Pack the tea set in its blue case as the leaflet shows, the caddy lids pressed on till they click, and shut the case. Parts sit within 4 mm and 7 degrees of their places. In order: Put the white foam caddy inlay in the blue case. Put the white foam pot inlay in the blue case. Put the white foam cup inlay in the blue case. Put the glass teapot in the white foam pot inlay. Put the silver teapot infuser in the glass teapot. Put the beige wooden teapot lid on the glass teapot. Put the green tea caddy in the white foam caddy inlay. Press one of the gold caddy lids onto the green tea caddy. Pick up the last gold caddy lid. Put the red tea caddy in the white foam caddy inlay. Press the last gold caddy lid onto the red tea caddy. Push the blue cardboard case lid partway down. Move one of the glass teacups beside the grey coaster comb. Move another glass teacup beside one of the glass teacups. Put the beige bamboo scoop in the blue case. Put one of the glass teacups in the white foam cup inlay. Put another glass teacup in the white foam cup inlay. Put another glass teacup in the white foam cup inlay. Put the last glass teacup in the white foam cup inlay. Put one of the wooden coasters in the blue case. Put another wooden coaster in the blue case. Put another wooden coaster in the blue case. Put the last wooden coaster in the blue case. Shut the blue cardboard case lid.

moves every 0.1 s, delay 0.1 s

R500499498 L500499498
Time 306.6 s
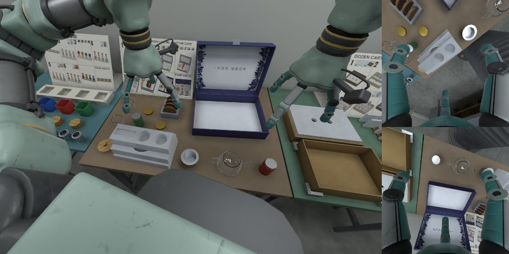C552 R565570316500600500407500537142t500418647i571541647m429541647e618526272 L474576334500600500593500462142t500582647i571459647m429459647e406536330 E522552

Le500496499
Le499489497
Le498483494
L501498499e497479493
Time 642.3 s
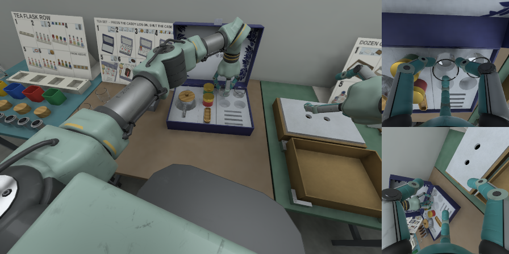C552 R596569323516563576484578439095t500444647i549528647m452528647e638524232 L541613389503600505590495543045t500531647i526485646m474485646e486555339 E522552

L499504498
L499503498
L498503499
hold
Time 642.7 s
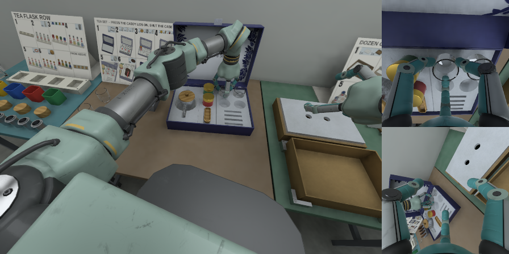C552 R596569323516563576484578439095t500444647i549528647m452528647e638524232 L542615389503600505590495543045t500531647i526485646m474485646e487556338 E522552

hold
L498500498
hold
hold
L498499498
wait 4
Lt500490496m508506497
Lt500494498i494505498m505503498
Lt500499500i499501500m501501500
Lt500501500i501499500m499499500
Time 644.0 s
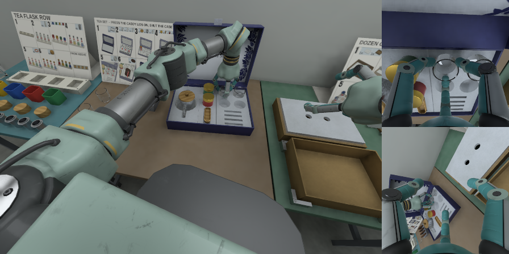C552 R596569323516563576484578439095t500444647i549528647m452528647e638524232 L542615389503600505590495543047t500532647i527484647m473485646e487556338 E522552

Lt500502500i502499500m498499500
L498499499t500503500i503498500m497498500
Lt500503500i503498500m497498500
hold
Li502499500m498499500
L498498498t500501500
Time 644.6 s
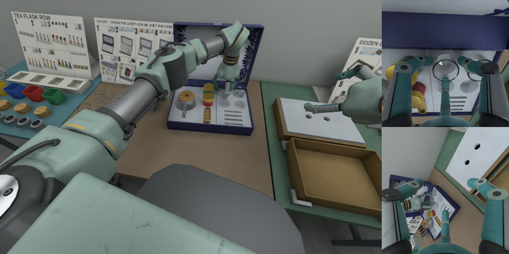C552 R596569323516563576484578439095t500444647i549528647m452528647e638524232 L542615389503600505590495543056t500536647i531482647m469482646e487556338 E522552

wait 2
L498487498
L498475497
L497461493
L495455485
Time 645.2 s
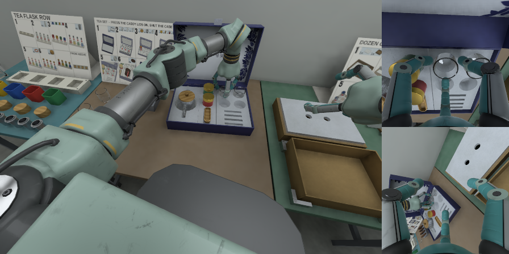C552 R596569323516563576484578439095t500444647i549528647m452528647e638524232 L542612389503600505590495543057t500536647i531482647m469482646e486555339 E522552

L492456473
L488462462
L485468454
L482472452
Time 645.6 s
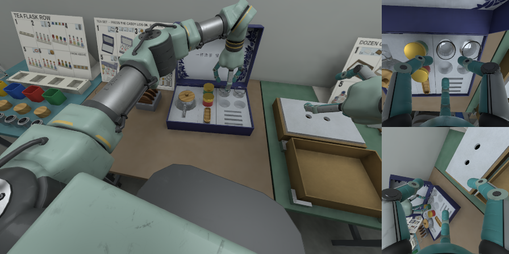C552 R596569323516563576484578439095t500444647i549528647m452528647e638524232 L540598382503600506590494543057t500537647i532482647m469482646e478547341 E522552

L473477455
L464483460e457499506
L453490468
L448495475
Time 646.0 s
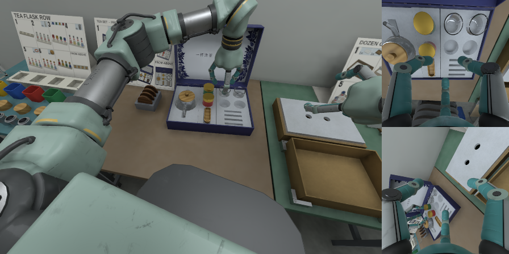C552 R596569323516563576484578439095t500444647i549528647m452528647e638524232 L532590367503600506590494543057t500537647i532482647m469482646e463544344 E522552

L444499479
L444500480
L445500480
L446499480
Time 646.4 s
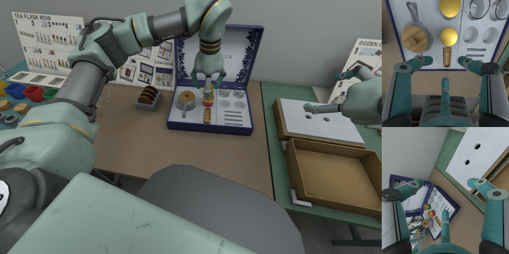C552 R596570323516563576484578439095t500444647i549528647m452528647e639524232 L515590359504600506590494543057t500537647i532482647m469482646e445546344 E522552

L446499481
L445499483
L444499488499498501500
L443499495499496501500
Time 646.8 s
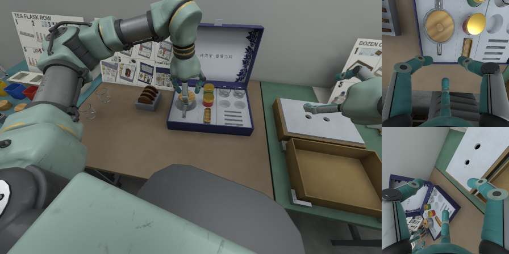C552 R596570323516563576484578439095t500444647i549528647m452528647e639524232 L497590353504600506590494543057t500537647i532482647m469482646e426547341 E522552

L442499501499494501500
L442499504499493501500
L443499506498492501500
L444498507498492501500
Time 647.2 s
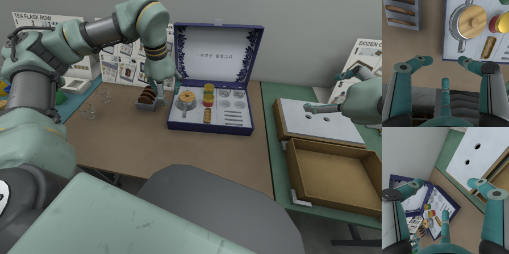C552 R596570323516563576484578439095t500444647i549528647m452528647e639524232 L478590353503600505588495548057t500537647i532482647m469482646e409547334 E522552

L444499507498492501500
L443499506499493501500
L443499506499493501500
L443498506499493501500
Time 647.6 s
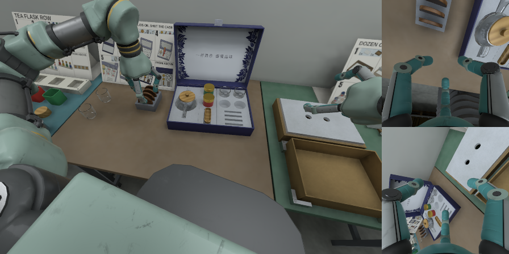C552 R596570323516563576484578439095t500444647i549528647m452528647e639524232 L459590356502600503583497556057t500537647i532482647m469482646e395547325 E522552

L443498506499492501500
L443498506499492501500
L444498507499492501500
L445498506499493501500
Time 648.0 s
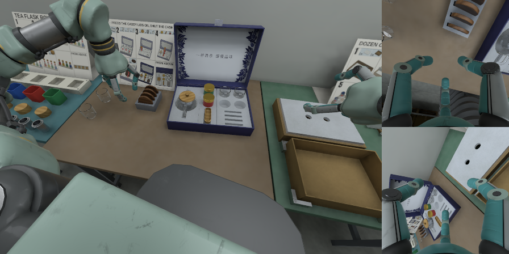C552 R596570324516563576484578439095t500444647i549528647m452528647e639524232 L439590358501600502578498563057t500537647i532482647m469482646e385547315 E522552

L444500506499493501500
L444500505499494501500
L444502505
L444503505500497501500
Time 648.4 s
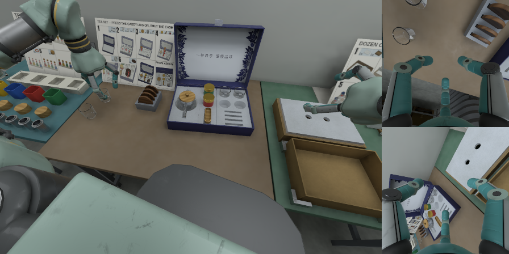C552 R596570324516563576484578439095t500444647i549528647m452528647e639524233 L421590361500600500572500569057t500537647i532482647m469482646e378548306 E522552

L444505505
L444505505
L446509504
L449514504
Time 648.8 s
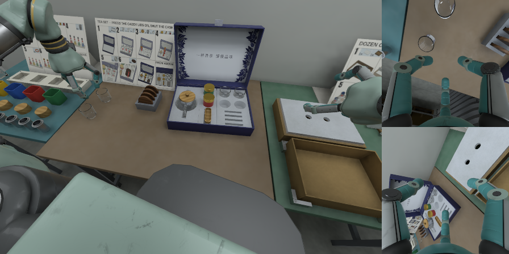C552 R596570324516563576484578439095t500444647i549528647m452528647e639524233 L402592363500600500571500571057t500537647i532482647m469482646e374549300 E522552

L463523502
L477530501
L490529500
L496524499
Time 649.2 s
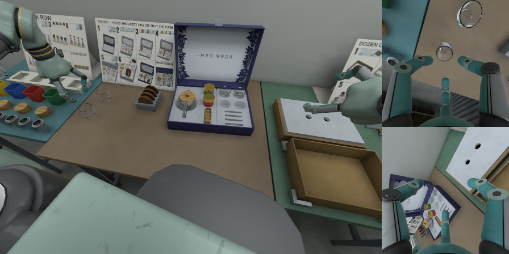C552 R596570324516563576484578439095t500444647i549528647m452528647e639524233 L388599364500600500571500571057t500537647i532482647m469482646e373550296 E522552

L499514499
hold
hold
L501499498
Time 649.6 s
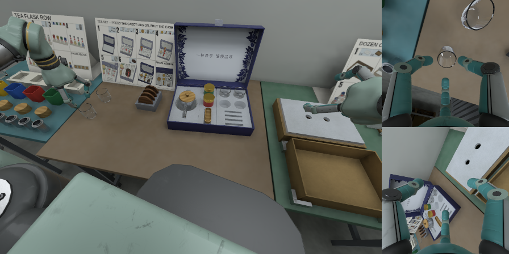C552 R596570324516563576484578439095t500444647i549528647m452528647e639524233 L386606365499600500570500571057t500537647i532482647m469482646e372551296 E522552

hold
hold
L501502498t500505500i504498500m495497500
L502506498500500499500
L503511498i504498500
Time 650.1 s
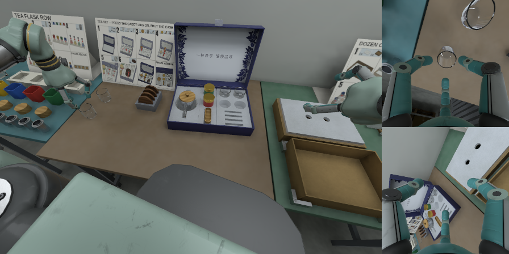C552 R596570324516563576484578439095t500444647i549528647m452528647e639524233 L387607364499600500570500571061t500539647i533481647m467481646e372551295 E522552

L504515498
L503517498
L503518498
L502516498
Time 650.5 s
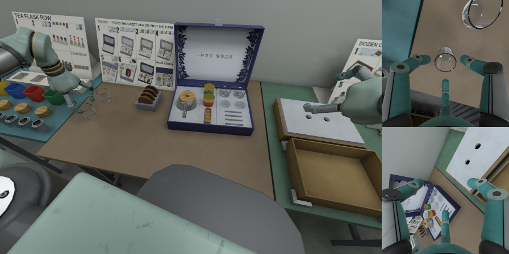C552 R596570324516563576484578439095t500444647i549528647m452528647e639524233 L388612364500600500570500571067t500541647i536479647m464480646e372552295 E522552

L501515498
L501511498
L501508499
L501504499
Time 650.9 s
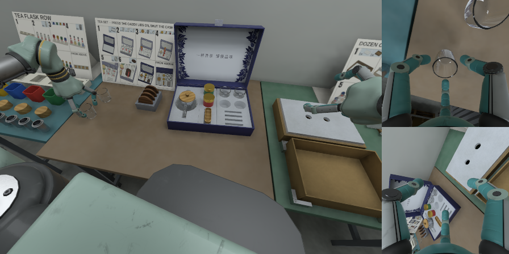C552 R596570324516563576484578439095t500444647i549528647m452528647e639524233 L388618364500600500570500571067t500541647i536479647m464480646e372552295 E522552

hold
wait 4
L501498499
L503498499
hold
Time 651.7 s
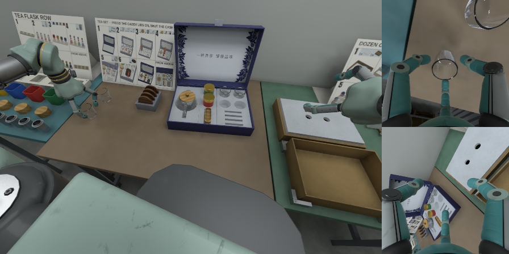C552 R596570324516563576484578439095t500444647i549528647m452528647e639524233 L388619364500600500570500571067t500541647i536479647m464480646e372553295 E522552

hold
L501498499
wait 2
Lt500495500i496502500m504502500
hold
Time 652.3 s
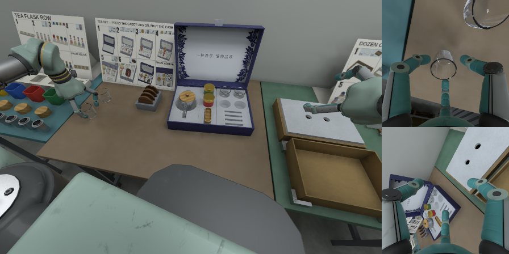C552 R596570324516563576484578439095t500444647i549528647m452528647e639524233 L389619364500600500570500571067t500541647i536479647m464480646e372553296 E522552

Lt500495500i496502500
Lt500495500i496503500m504502500
Lt500495500i496503500m504502500
Lt500495500i495503500m504502500
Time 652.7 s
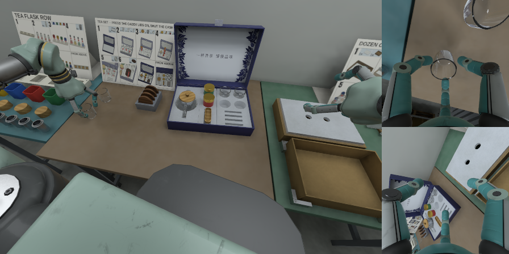C552 R596570324516563576484578439095t500444647i549528647m452528647e639524233 L389619364500600500570500571057t500535647i532482647m468482646e372553296 E522552

Lt500495500i495502500m504502500
Lt500499500i499500500m504502500
Lm500500501
L500498499t500496499i495503498m503502499
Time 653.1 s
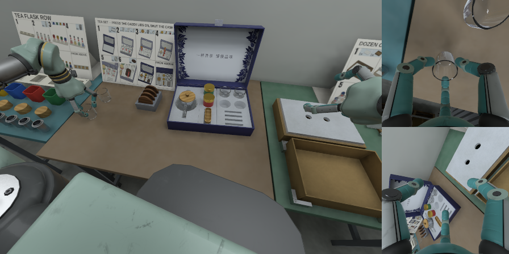C552 R596570324516563576484578439095t500444647i549528647m452528647e639524233 L389619364500600500570500571049t500531647i528483647m472484647e372553296 E522552

Lt500492498i490506497m507505498
Lt500490497i487508496m511507496
Li489507496
Lm511506496
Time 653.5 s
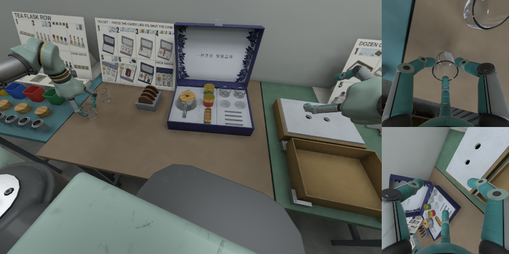C552 R596570324516563576484578439095t500444647i549528647m452528647e639524233 L388619364500600500570500571046t500530647i526484646m472485646e372553296 E522552

hold
L501491499
L501479499
L501464499
L500452498
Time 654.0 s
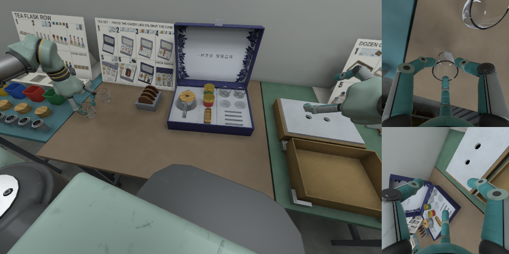C552 R596570324516563576484578439095t500444647i549528647m452528647e639524233 L389616364500600500570500571046t500530647i526484646m473485646e372552295 E522552

L506446497
L515447496
L530456494
L543469491
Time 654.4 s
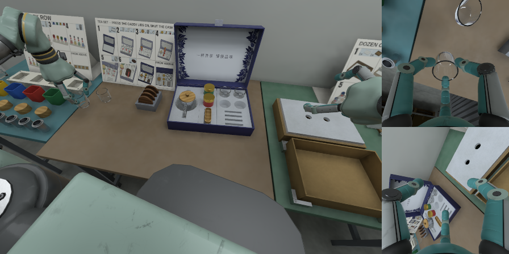C552 R596570324516563576484578439095t500444647i549528647m452528647e639524233 L391598364500600500570499571045t500530647i526484646m473485646e372551296 E522552

L552479489
L556485489
L557487489
L558488489
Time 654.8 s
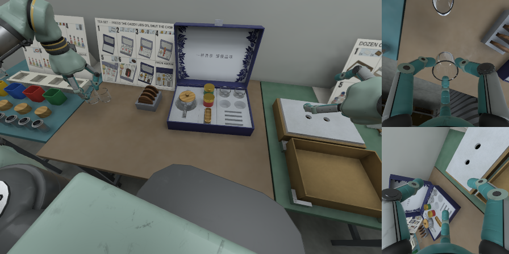C552 R596570324516563576484578439095t500444647i549528647m452528647e639524233 L408591361500600500570500571045t500530647i526484646m473485646e374550300 E522552

L558490489
L559491490e520494527
L559493491
L559495493
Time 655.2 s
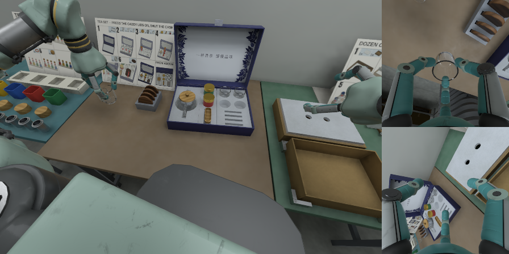C552 R596570324516563576484578439095t500444647i549528647m452528647e639524233 L427589358500600500570500571045t500530647i526484646m473485646e379549307 E522552

L559496493i491507497m511505496
L559497494
L559497493
L559498494
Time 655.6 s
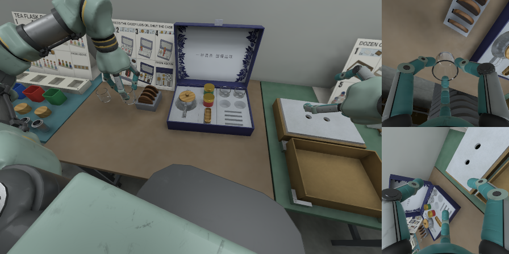C552 R596570324516563576484578439095t500444647i549528647m452528647e639524233 L447588356500600500570500571045t500530647i527485647m474484646e388547318 E522552

L559498493
L559498494
L559498494i489506496m509506497
L560499494
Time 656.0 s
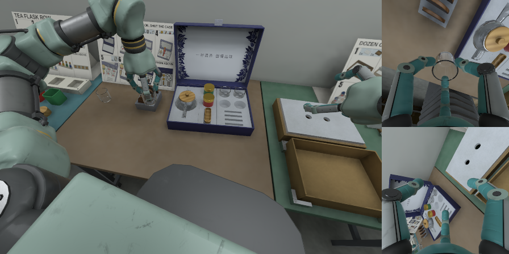C552 R596570323516563576484578439095t500444647i549528647m452528647e639524232 L467587354500600500570500571045t500530647i527485647m474484646e401547329 E522552

L559499494
L559499494
L559498495
L559498496
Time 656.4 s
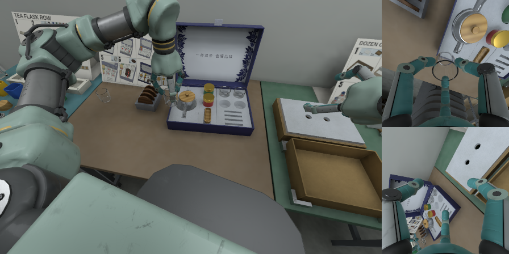C552 R596570323516563576484578439095t500444647i549528647m452528647e639524232 L487587352500600500570500571045t500530647i527485647m473484646e418547338 E522552

L558499499
L558499502
L557499504
L558498506
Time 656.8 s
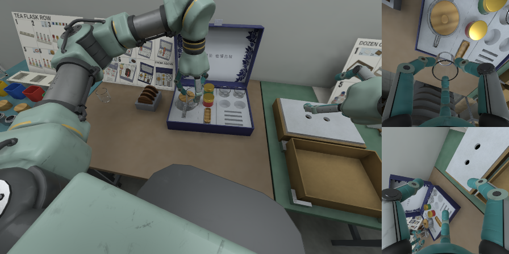C552 R596570323516563576484578439095t500444647i549528647m452528647e638524232 L507588352500600500570500571045t500530647i527485647m473484646e437546343 E522552

L558498507
L558498509
L557499510
L556500510
